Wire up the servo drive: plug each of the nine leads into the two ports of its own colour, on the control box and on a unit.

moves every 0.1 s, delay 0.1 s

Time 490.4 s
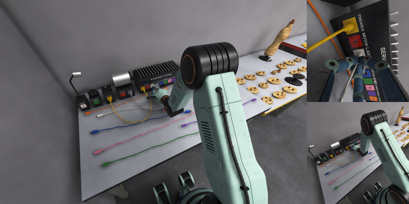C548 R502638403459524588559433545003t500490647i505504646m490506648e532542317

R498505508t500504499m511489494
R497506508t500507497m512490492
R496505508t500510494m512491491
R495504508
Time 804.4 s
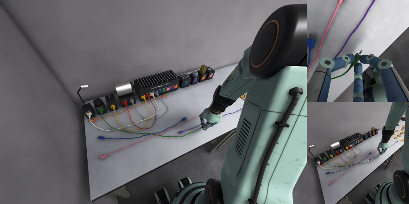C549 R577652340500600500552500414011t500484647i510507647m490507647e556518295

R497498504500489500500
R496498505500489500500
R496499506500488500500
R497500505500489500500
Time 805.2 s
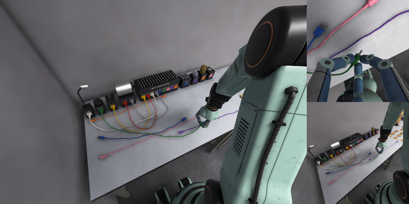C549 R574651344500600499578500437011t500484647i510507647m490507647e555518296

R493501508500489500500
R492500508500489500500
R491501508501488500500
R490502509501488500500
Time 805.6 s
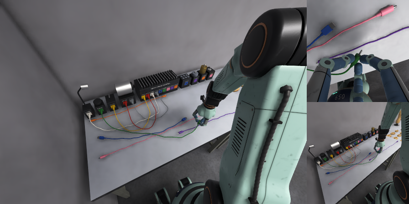C549 R571651347500600499587500451011t500484647i510507647m490507647e554519297

R491502509500489500500
R490501508500489500500
R491501508500489501500
R491502508500489501500
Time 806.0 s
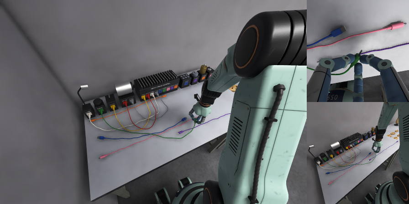C549 R567652351500600500595500468011t500484647i510507647m490507647e552520299

R491503508500489500500
R491503508500488500500
R491503507500488500500
R490504507500489500500
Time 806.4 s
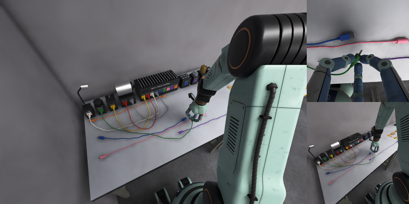C549 R563653354500600499599500485011t500484647i510507647m490507647e551522302

R490504508501489500500
R490505507501489501500
R490506506500489501500
R491507506500489500500
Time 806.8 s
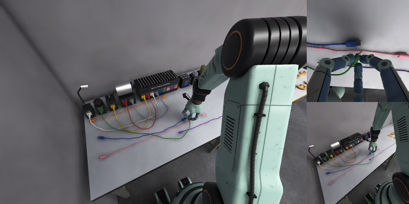C549 R558655357500600500600500502011t500484647i510507647m490507647e549524304

R491508506500490500500
R492508506500494500500
R495507506500497500500
R497505504
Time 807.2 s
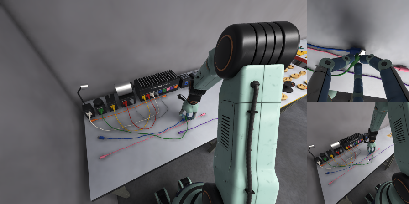C549 R554658360500600499599500516011t500484647i510507647m490507647e548527308

R497504502
hold
hold
hold
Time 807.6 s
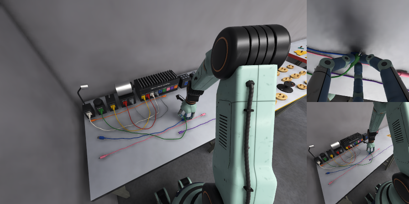C549 R553660361500600499599500517011t500484647i510507647m490507647e547528309

R500498500500499500500
R500496500
R499492501500498500500
R498488501500497500500
R496485502500495500500
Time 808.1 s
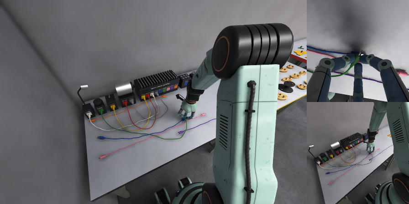C549 R553658362500600500598500519011t500484647i510507647m490507647e547527308

R493483503501494500500
R489484504500492500500
R486485506500491500500
R484487508500491500500
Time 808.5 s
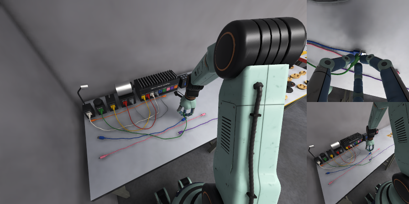C549 R550651363500600500596500528011t500484647i510507647m490507647e546524304

R484491507500492500500
R483495507500492500500
R482499508500492500500
R481503508500492500500
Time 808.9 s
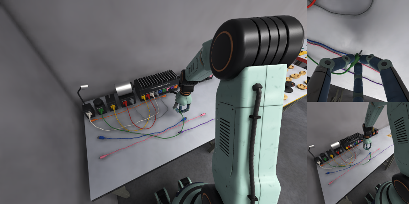C549 R543647366500600500591500540011t500484647i510507647m490507647e543524303

R481505508500493501500
R482507506500494501500
R483509506500494500500
R483510506500494500500
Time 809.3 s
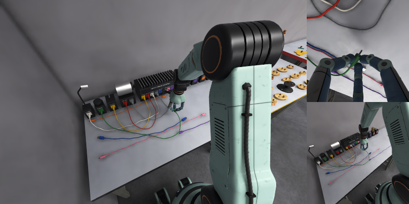C549 R534649369500600500586500550011t500484647i510507647m490507647e540526306

R483511507500494500500
R485512507500496500500
R487514508500497500500
R488514507
